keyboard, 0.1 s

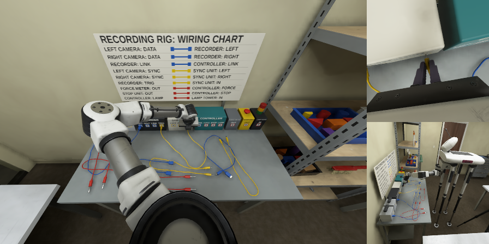R 29 601 537, 0 93 38, 100 0 2, 11. Base. Head 0 46. Camera 667, 0 71 70, 100 0 0

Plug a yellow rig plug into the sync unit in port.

> w3 x10
